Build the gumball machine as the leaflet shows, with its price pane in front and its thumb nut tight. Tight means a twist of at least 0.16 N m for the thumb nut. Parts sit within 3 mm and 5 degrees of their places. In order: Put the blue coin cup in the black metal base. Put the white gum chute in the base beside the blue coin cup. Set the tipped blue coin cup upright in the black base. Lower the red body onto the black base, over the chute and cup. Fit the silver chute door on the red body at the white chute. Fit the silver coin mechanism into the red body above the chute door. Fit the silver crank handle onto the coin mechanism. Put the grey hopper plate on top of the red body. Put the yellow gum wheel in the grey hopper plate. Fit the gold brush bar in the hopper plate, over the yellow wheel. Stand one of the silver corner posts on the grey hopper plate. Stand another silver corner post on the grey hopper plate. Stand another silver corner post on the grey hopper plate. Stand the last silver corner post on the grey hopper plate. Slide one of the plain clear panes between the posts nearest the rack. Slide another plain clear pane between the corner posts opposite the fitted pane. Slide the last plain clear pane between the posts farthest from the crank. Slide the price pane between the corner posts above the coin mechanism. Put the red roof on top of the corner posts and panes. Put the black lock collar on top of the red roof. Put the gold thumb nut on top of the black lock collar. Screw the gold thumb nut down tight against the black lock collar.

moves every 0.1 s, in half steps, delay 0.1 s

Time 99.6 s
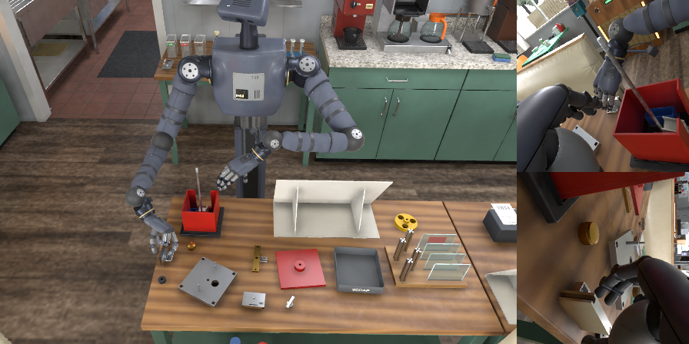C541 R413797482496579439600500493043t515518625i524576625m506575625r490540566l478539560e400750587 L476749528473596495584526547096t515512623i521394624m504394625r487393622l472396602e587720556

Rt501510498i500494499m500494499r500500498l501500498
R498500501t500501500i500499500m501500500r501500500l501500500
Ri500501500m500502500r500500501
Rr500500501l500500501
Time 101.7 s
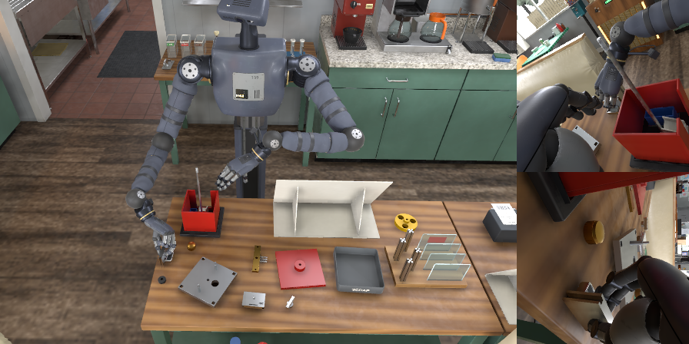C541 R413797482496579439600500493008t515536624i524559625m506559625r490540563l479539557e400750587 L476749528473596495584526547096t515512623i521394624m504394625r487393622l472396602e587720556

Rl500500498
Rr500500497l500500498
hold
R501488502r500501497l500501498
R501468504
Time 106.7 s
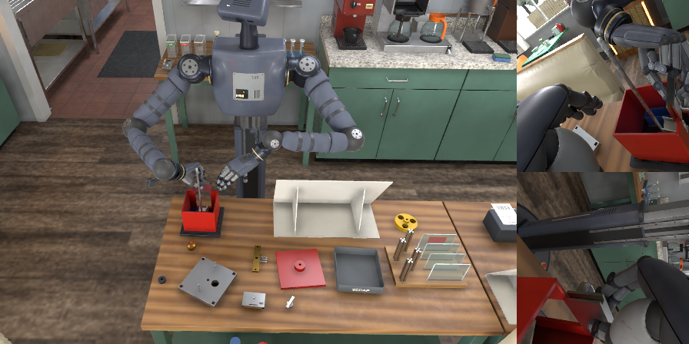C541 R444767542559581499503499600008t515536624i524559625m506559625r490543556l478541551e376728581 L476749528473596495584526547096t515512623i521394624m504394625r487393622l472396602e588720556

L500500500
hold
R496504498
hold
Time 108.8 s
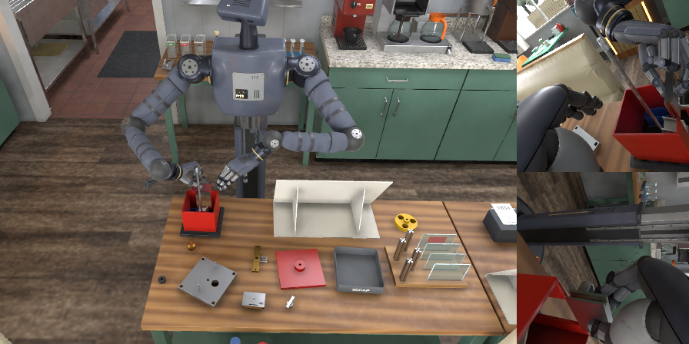C541 R443766542565576499502500600008t515536624i525559625m505559625r490543556l478541551e375727583 L476749528473596495584526547096t515512623i521394624m504394625r487393622l472396602e588720556

R506500501
hold
hold
hold
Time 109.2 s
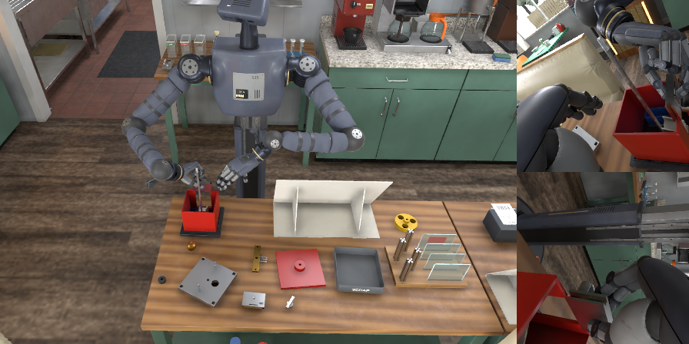C541 R444766542565576499502500600008t515536624i525559625m505559625r490543556l478541551e375727583 L476749528473596495584526547096t515512623i521394624m504394625r487393622l472396602e588720556

R500500500
R500502500
R500504500
hold
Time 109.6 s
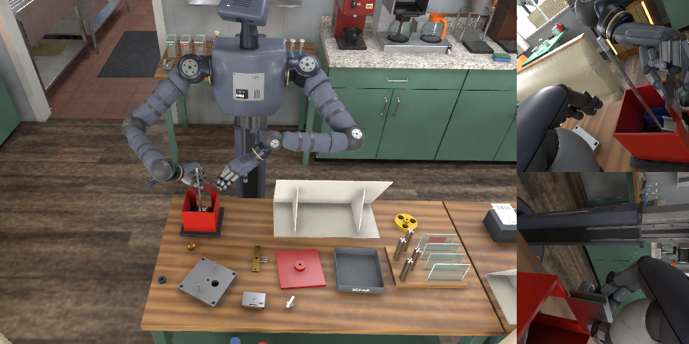C541 R444767542565576499502500600008t516536624i525559625m505559625r490543556l478541551e375727583 L476749528473596495584526547096t515512623i521394624m504394625r487393622l472396602e588720556

R500502500
R501504502
R500506500
R500506500
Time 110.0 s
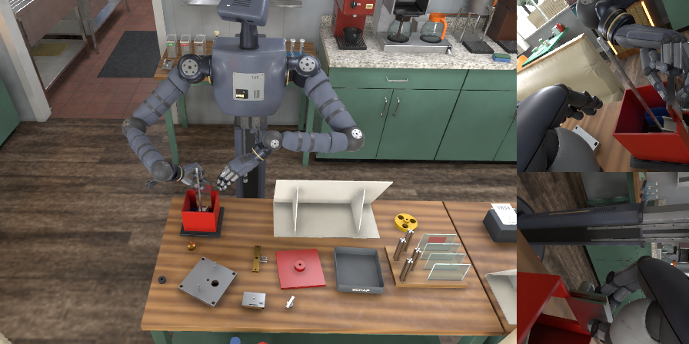C541 R444768542565576499502500600008t516536624i525559625m505559625r490543556l478541551e375728583 L476749528473596495584526547096t515512623i521394624m504394625r487393622l472396602e588720556

R498504501
hold
hold
hold
R500504500500498497500t504526488i496485494
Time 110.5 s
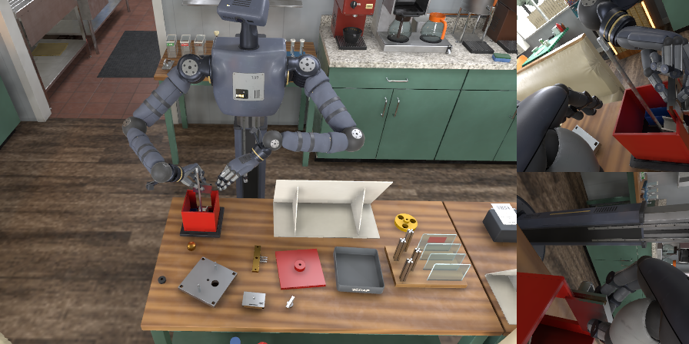C541 R444768542565576499502500600008t516536624i525559625m505559625r490543556l478541551e375728583 L476749528473596495584526547096t515512623i521394624m504394625r487393622l472396602e588720556

R499510498499496496500
R500516497499498496500
R502520499499500496500
R499528498
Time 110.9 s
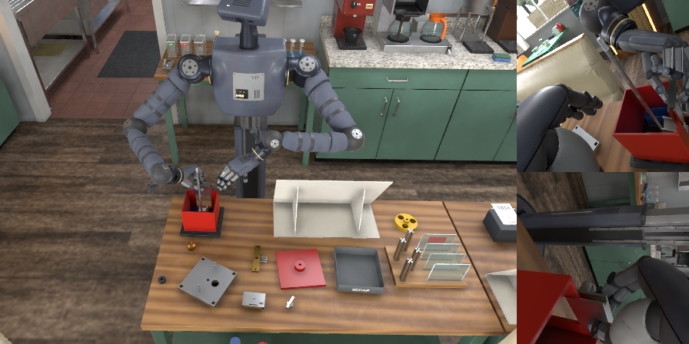C541 R444771541567574500500500600008t515536624i523559625m505559625r490543556l478541551e376729583 L476749528473596495584526547096t515512623i521394624m504394625r487393622l472396602e588720556

R497534497499500498500
R499534498
R501532502
R501526502
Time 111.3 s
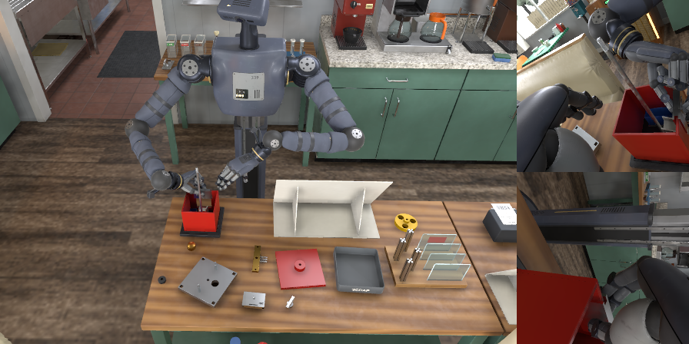C541 R444778542568573500500501600008t515536624i523559625m505559625r490543556l478541551e378732584 L476749528473596495584526547096t515512623i521394624m504394625r487393622l472396602e588720556

R501518502
R500510500
Rt503526489m500488493
hold
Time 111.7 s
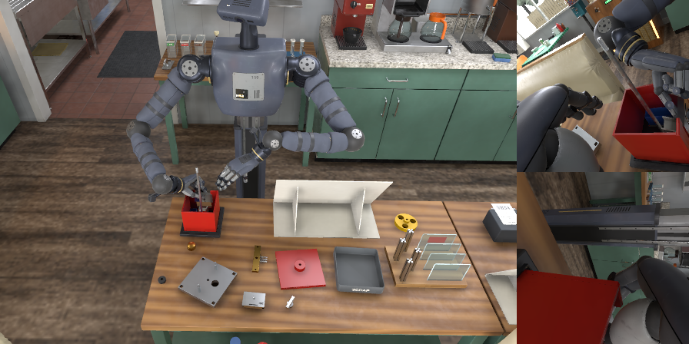C541 R444782542568573499500501600008t515536624i523559625m505559625r490543556l478541551e378732584 L476749528473596495584526547096t515512623i521394624m504394625r487393622l472396602e588720556

hold
Rt501513495i499492497m500494497
Rt501500500i500500501m500500501
Rt500499500i500502500m500501500
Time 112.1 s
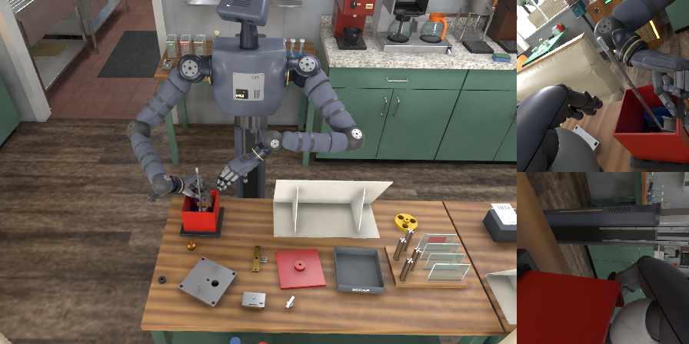C541 R444782542568573499500501600009t515536624i523559625m506559625r490543556l478541551e378732584 L476749528473596495584526547096t515512623i521394624m504394625r487393622l472396602e588720556

Rt500498500i500503500m499503500
Rt500497499i500504499m499504499
Rt500494500i500505500m500505500r500499502l500499501
Rt500495500i500503500r500498504l501497503
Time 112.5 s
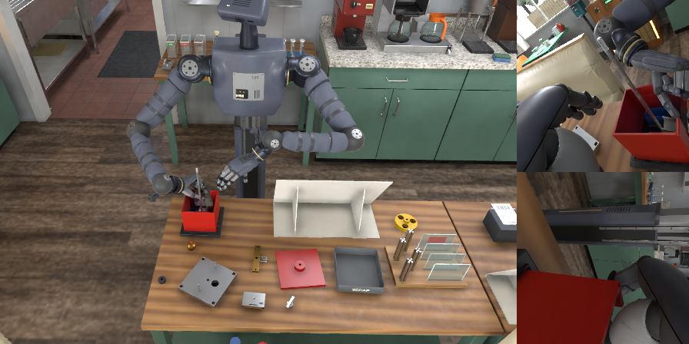C541 R444782542568573499500501600016t515533624i523563625m505563625r490543556l478541551e378732584 L476749528473596495584526547096t515512623i521394624m504394625r487393622l472396602e588720556

Rr500499503l501498505
Rr500499506
Rm501500500
Rr500499505l500501503
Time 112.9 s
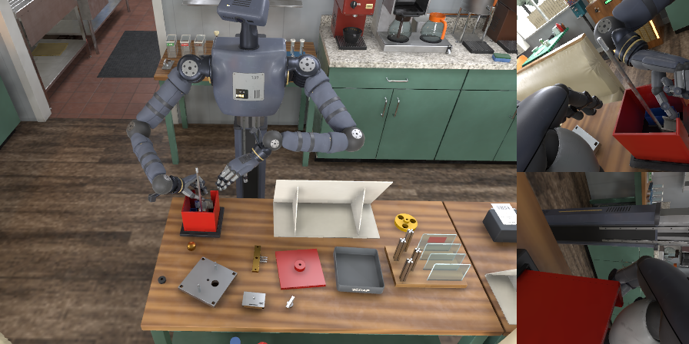C541 R444782542568573499500501600022t515528624i523566625m506566625r490541562l479539556e378732584 L476749528473596495584526547096t515512623i521394624m504394625r487393622l472396602e588720556

Rr500500502l500500503
Rr500500502
R500490500
R500476500l500500501
